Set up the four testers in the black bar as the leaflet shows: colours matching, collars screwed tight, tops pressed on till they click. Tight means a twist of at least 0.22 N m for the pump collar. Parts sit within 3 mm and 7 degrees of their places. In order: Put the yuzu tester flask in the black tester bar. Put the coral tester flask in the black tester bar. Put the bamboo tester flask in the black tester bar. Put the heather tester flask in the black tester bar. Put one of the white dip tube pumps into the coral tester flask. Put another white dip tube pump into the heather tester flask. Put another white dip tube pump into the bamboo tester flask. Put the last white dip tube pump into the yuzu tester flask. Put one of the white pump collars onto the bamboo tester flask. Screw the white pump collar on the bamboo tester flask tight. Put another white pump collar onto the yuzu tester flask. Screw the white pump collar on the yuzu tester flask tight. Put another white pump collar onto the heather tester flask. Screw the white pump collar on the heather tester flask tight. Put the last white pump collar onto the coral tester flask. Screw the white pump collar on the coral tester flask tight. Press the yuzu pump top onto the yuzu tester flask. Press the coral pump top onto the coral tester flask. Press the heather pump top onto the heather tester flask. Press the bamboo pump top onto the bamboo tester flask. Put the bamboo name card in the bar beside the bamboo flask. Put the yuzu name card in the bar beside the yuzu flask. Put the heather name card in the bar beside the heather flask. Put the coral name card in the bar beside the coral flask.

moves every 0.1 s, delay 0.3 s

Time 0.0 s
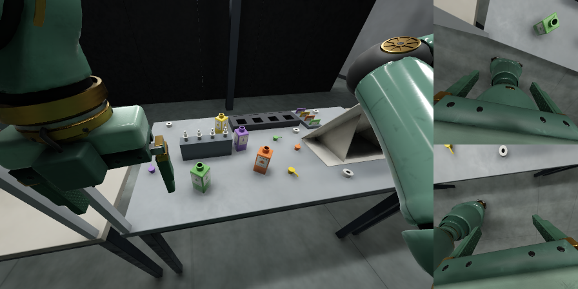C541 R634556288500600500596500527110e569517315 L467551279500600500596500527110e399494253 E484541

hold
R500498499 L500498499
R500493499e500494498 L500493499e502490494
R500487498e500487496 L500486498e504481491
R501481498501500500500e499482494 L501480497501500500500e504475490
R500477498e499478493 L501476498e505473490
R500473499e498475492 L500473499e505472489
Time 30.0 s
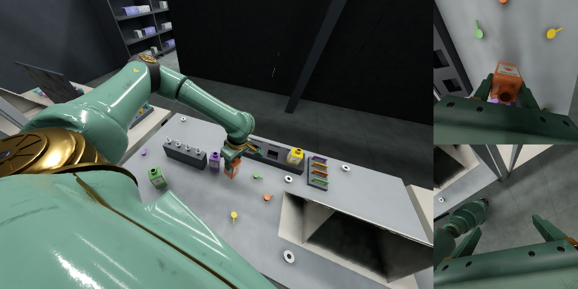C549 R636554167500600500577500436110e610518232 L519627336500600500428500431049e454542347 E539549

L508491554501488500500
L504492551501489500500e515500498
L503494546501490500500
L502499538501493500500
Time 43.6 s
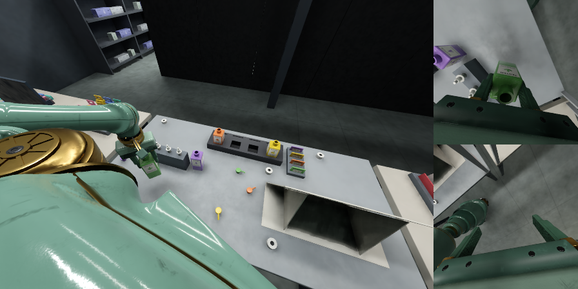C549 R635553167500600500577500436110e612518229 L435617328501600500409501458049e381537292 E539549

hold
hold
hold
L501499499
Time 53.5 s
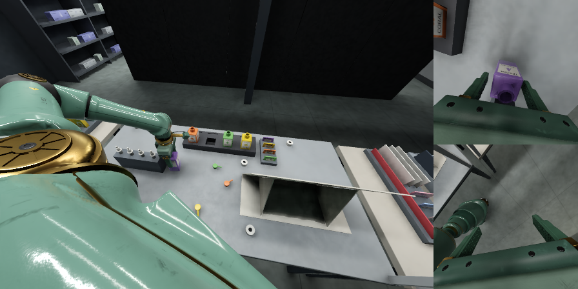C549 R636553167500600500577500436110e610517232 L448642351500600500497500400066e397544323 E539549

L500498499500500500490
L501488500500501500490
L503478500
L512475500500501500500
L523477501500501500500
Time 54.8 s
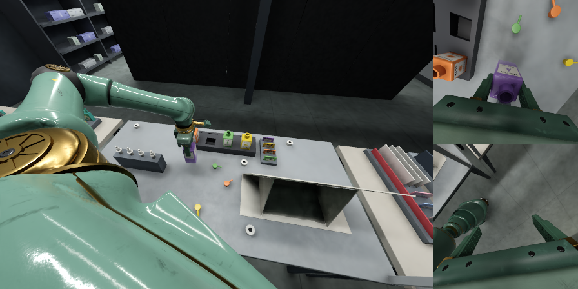C549 R636553167500600500577500436110e610517232 L473627354500600500491500400049e409543334 E539549

L517490544501502499500
L512492540501502500500
L508499533501502500500
L506506526
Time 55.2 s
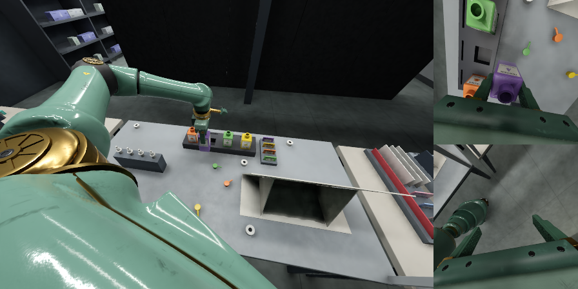C549 R636553167500600500577500436110e610517232 L488623369500600499486499401049e425543342 E539549

L503514516501501500500
L500517507
L498512501
hold
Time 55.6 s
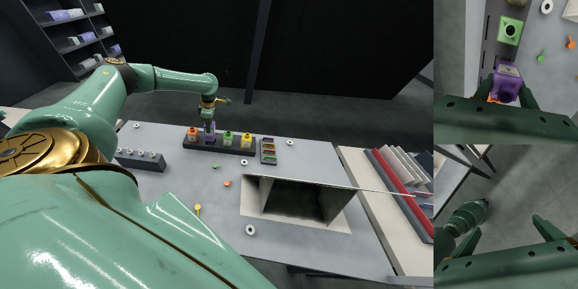C549 R636553167500600500577500436110e610517232 L492622384500600499484499401049e435544345 E539549

hold
hold
hold
hold
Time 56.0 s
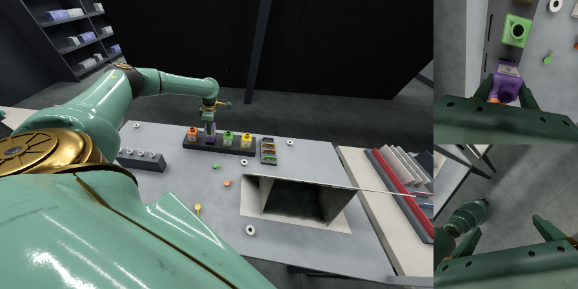C549 R636553167500600500577500436110e610517232 L493627385500600500483500401049e437547345 E539549

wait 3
L500506500
L500513500
L500514500501500500500e505503501
L499512500
L499510500
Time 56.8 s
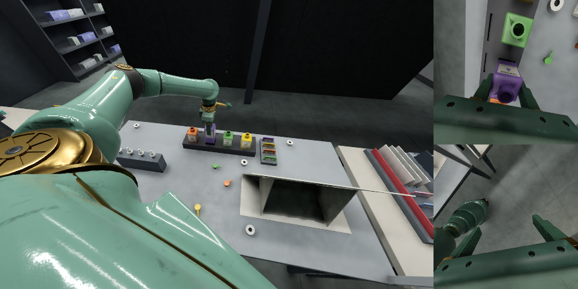C549 R636553167500600500577500436110e610517232 L493629385500600499483499401049e438547346 E539549

L499510499
L500510499
L500510500
L500510500
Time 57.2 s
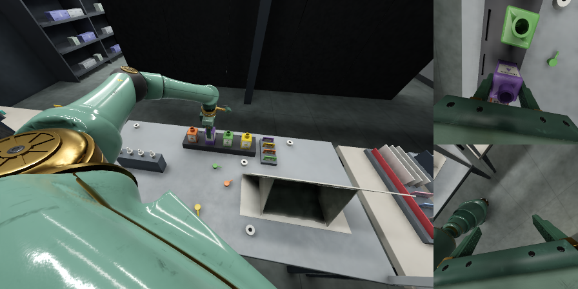C549 R636553167500600500577500436110e610517232 L493634386500600500483500401049e439549346 E539549

L500509500
L499505500
hold
hold
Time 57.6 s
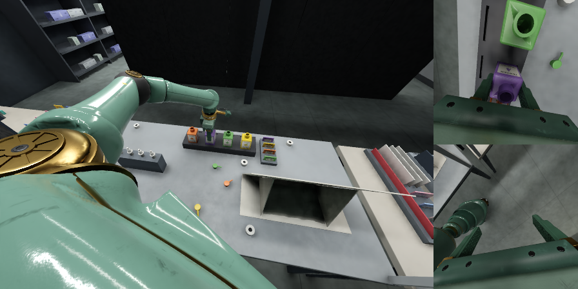C549 R635553167500600500577500436110e610517232 L493638385500600500483500401049e441551346 E539549

L500500499500500500516
hold
hold
hold
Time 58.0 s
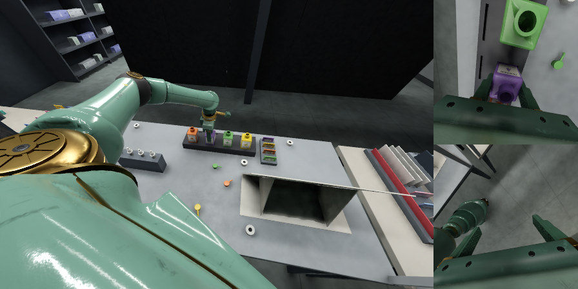C549 R635553167500600500577500436110e610517232 L493640386500600500483500401052e441552345 E539549

L500493500
L500483500
L499473500
L500464500
L496463498
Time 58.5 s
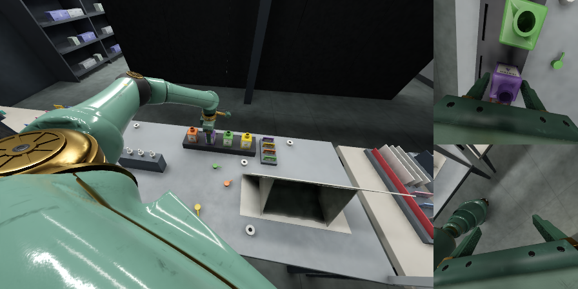C549 R635553167500600500577500436110e610517232 L493639385500600500483500401065e441552345 E539549

L489466497
L479475494
L469485491499499500500
L460491488
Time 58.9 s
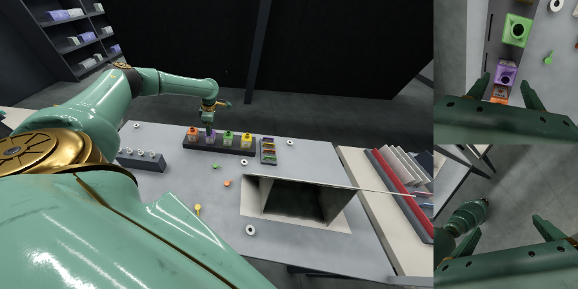C549 R635553167500600500577500436110e610517232 L493627385501600501483501401065e436546345 E539549

L454493486500499500500
L450494485500498500500
L449495485
L449495485499499500500
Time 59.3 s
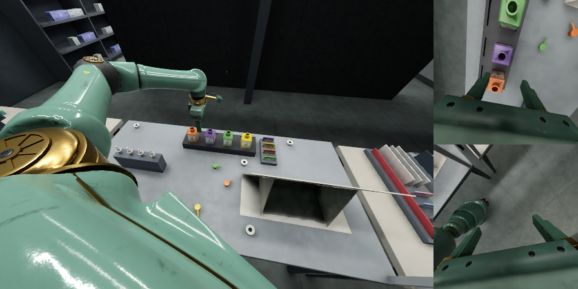C549 R635553167500600500577500436110e610517232 L480617382501600500484501401065e422542341 E539549

L449495485499499501500
L448494485499498501500
L449494485499498500500
Re500500501 L449494485499498500500e471503465
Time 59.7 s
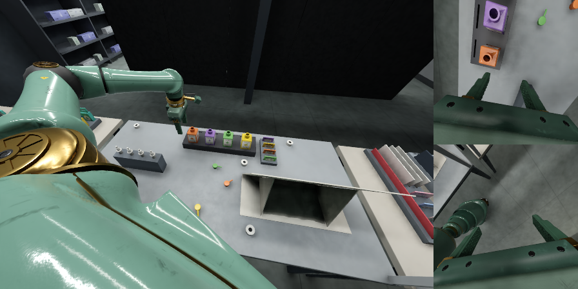C549 R636553167500600500577500436110e610517232 L458615376501600501486501401065e404541330 E539549

L449494485
L450495485500499500500
L450495485500498500500
L449494486e484505467
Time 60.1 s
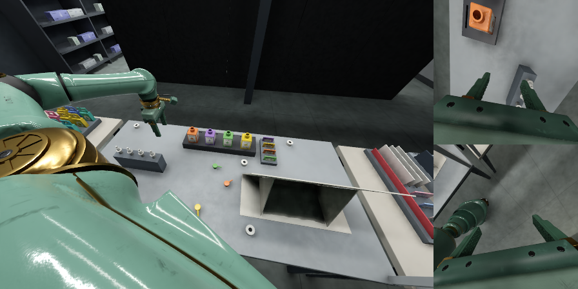C549 R636553167500600500577500436110e610517232 L436612370501600500489501401065e390541315 E539549

L449494486499499501500
L452495486
L455495486500499501500
L460498488500498500500e494506477
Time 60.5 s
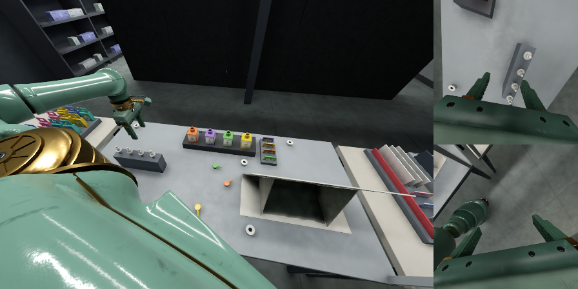C549 R636553167500600500577500436110e610517232 L417610364501600501491501400065e381543299 E539549

L467505490e496507483
L476512493e498505489
L486517496e499506496
L495514499
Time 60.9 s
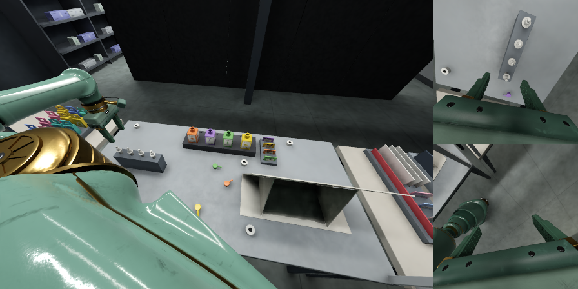C549 R636553167500600500577500436110e610517232 L394608358501600500492500400065e377544288 E539549

L499506500
L500501500
hold
hold
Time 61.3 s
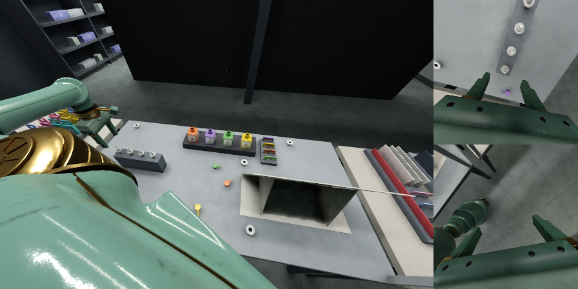C549 R636554167500600500577500436110e610518232 L387615356501600500493500400065e377547285 E539549

L500509501500499500464
L500519501
L500524501
L500525501501500501500
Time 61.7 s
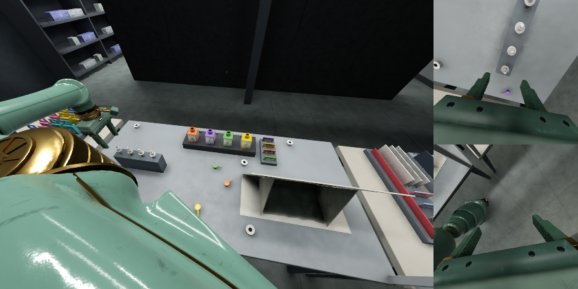C549 R636554167500600500577500436110e610518232 L387615356501600500493500400065e377547285 E539549

L500523500e502510503
L500518499
L500510499
hold
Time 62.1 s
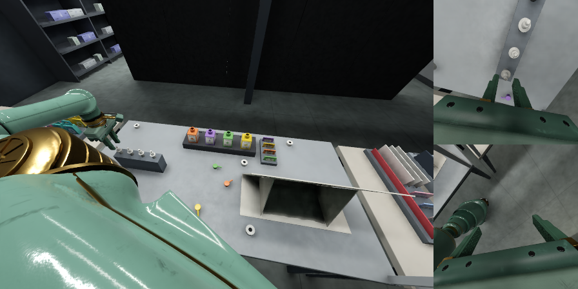C549 R636554167500600500577500436110e610518232 L387625357500600500494500400029e378549287 E539549

hold
hold
L500499500500500500470
hold
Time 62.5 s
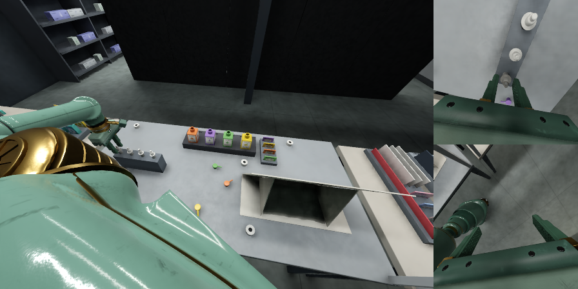C549 R636553167500600500577500436110e610517232 L387629357500600501494501400029e378551288 E539549

hold
hold
L500494500
L500483500
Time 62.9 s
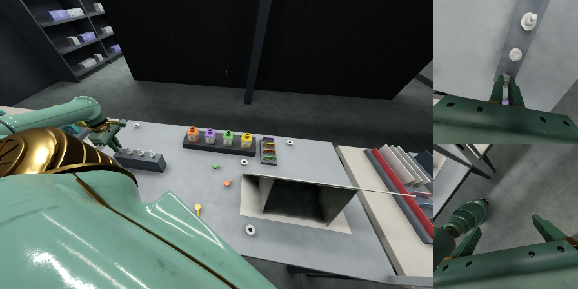C549 R635553167500600500577500436110e610517232 L387629357500600501494501400011e378551288 E539549

L500470500
L500459500e497490494
Re500500500 L500455500e498489494
Re500500500 L500456500e498486497
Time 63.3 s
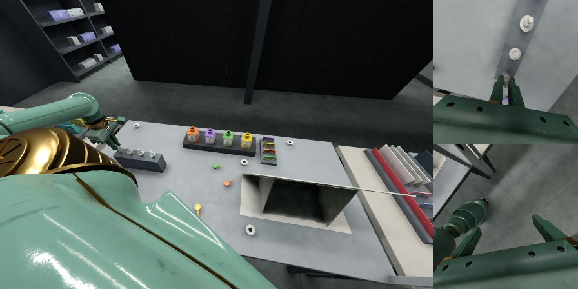C549 R636553167500600500577500436110e610517232 L387624357500600501494501400011e378550287 E539549

L505461502e499485501
L514467506e501489507
L524476510499501500500
L533487514499502500500
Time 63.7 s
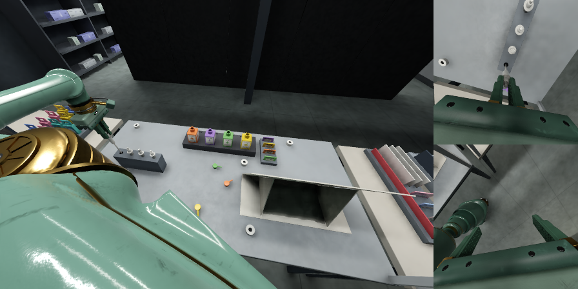C549 R636554167500600500577500436110e610518232 L388606357500600501494501400011e376545285 E539549

L541492518500502500500
L547494519
L549494519500502499500e513500534
L550493521
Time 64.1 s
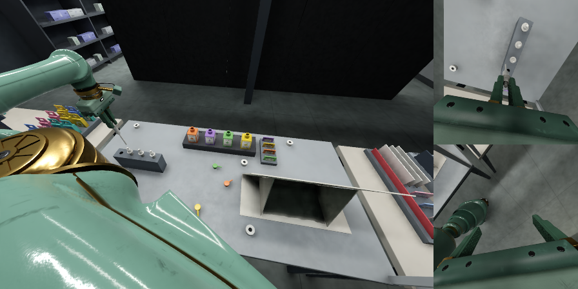C549 R636553167500600500577500436110e610517232 L399597362500600500492500400011e378540290 E539549

L549493521500502500500
L549494520500503500500
L550494520
L550493520501502500500
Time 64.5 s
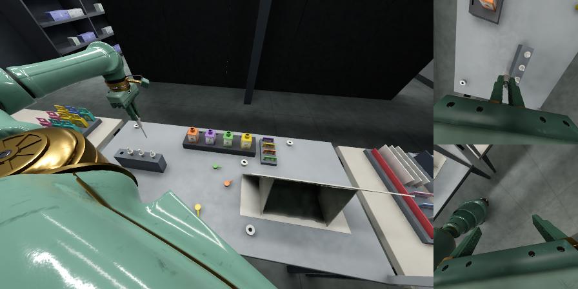C549 R636554167500600500577500436110e610518232 L421595370500600500490500401011e383540305 E539549

L549493520501502500500
L550493520501502500500
L547494519501502500500
L543494518
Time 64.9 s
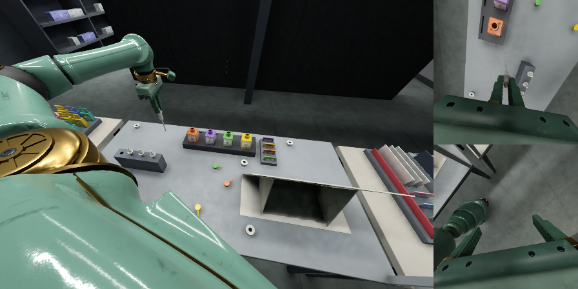C549 R636554167500600500577500436110e610518232 L442592379500600500486500401011e394539321 E539549

L536497515501501499500
L530504512
L519511508500501500500
L509517504
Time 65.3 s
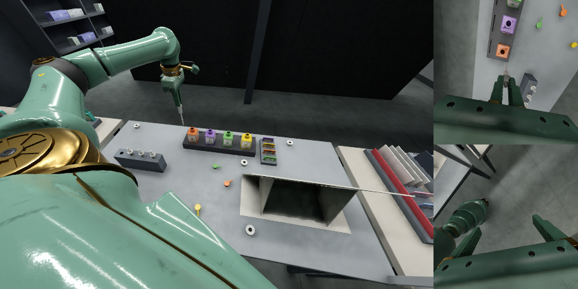C549 R636554167500600500577500436110e610518232 L460590386500600500484500401011e409540334 E539549

L502515501
L499507500
L499501499
hold
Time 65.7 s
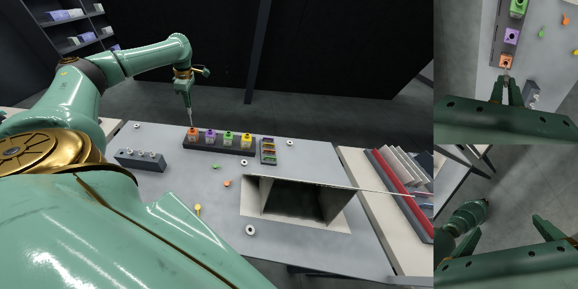C549 R636554167500600500577500436110e610518232 L469595390500600500483500401011e417541339 E539549

hold
L499504499
L498510499501500499500
L498517499
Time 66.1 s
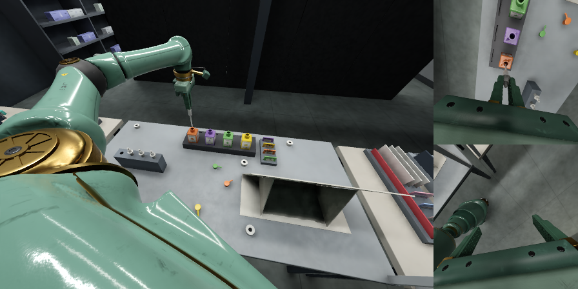C549 R636554167500600500577500436110e610518232 L469596390500600500483500401011e417542339 E539549

L499523499
L500528500
L500531500500500500500e504506502
L500530499
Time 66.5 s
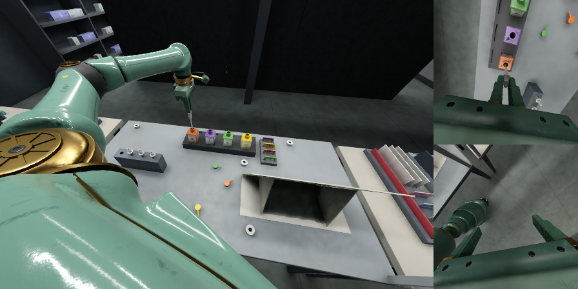C549 R636554167500600500577500436110e610518232 L469602390501600501483501401011e416543338 E539549

L499527499
L499525500
L500523500
L500521500
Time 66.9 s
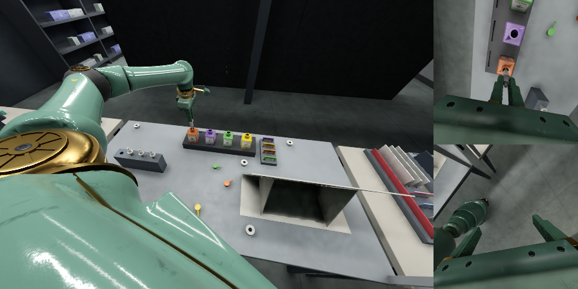C549 R636554167500600500577500436110e610518232 L469613389501600500483501401011e418546339 E539549

L499517499
L499509499
hold
L500500500
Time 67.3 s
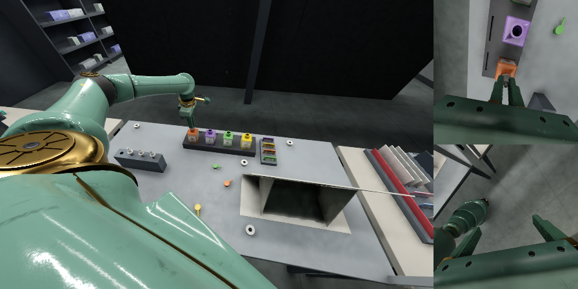C549 R636554167500600500577500436110e610518232 L469625390501600501483501401011e419550339 E539549

hold
L500499500500500500520
hold
hold
hold
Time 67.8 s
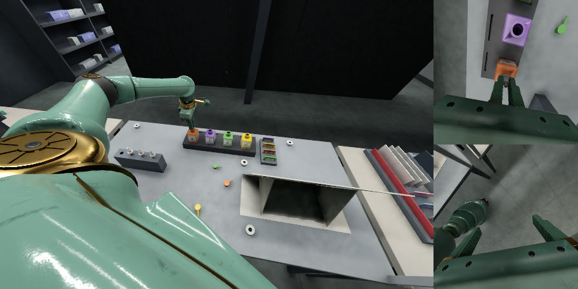C549 R636554167500600500577500436110e610518232 L469627390501600501483501401014e420551339 E539549

L500498500
L500488500
L499477499
L496469497
L491468495500499500500
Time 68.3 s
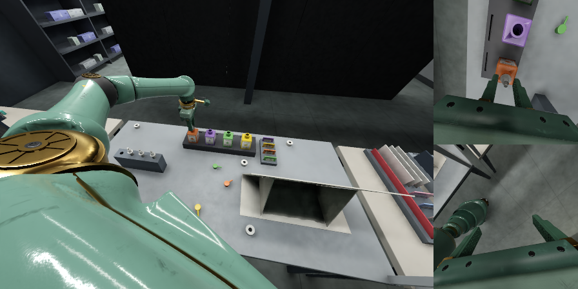C549 R636554167500600500577500436110e610518232 L469626390501600501483501401031e420551339 E539549

L481476490
L471486485499499500500
L461493479499498500500
L454496476
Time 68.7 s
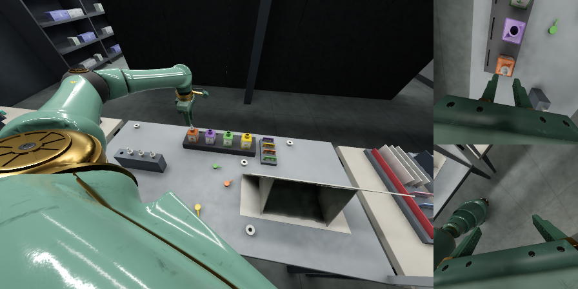C549 R636554167500600500577500436110e610518232 L467614389501600501484501401031e415546338 E539549

L451497474499498501500
L451497473499497501500
L450498473e467491463
L449497474499498500500
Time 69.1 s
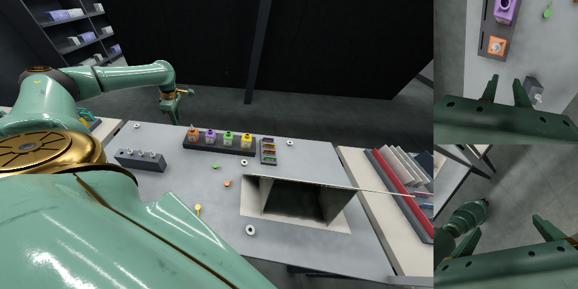C549 R636554167500600500577500436110e610518232 L452610381501600501485501401031e402542328 E539549

L450497474499497500500
L451497474499497500500
L454497475e482494462
L458498477500498500500
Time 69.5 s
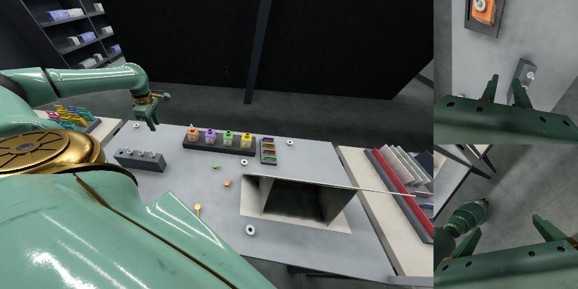C549 R635553167500600500577500436110e610517232 L430608369500600501489501401031e387537312 E539549

L463503480
L470509484
L481515490499499500500
L491518496
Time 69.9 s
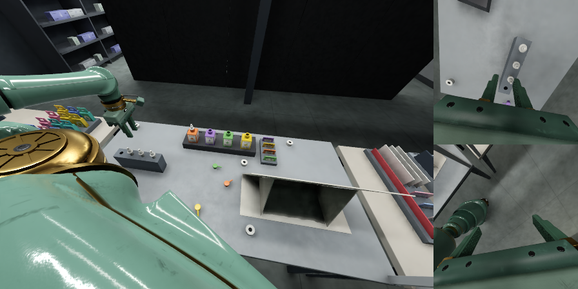C549 R636553167500600500577500436110e610517232 L410608359501600501492501400031e379534295 E539549

L497512499
hold
hold
hold
